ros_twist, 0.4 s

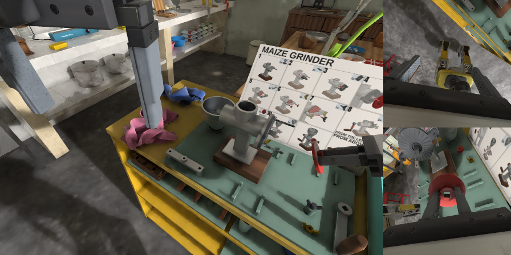R 451 -254 122, 24 77 -59, 84 -47 -28, 31. L 245 134 369, 0 0 -100, 0 -100 0, 110. Base. Camera 122 15 469, 73 13 -67, 18 -98 0

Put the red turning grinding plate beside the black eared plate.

right_twist: {linear: {x: -0.007, y: 0.143, z: 0.074}, angular: {x: 0.98, y: -0.58, z: -0.17}}
right_gripper: {position: 0.000}
left_twist: {linear: {x: 0.000, y: 0.000, z: 0.000}, angular: {x: 0.00, y: 0.00, z: 0.00}}
left_gripper: {position: 0.110}
cmd_vel: {linear: {x: 0.000, y: 0.000}, angular: {z: 0.000}}
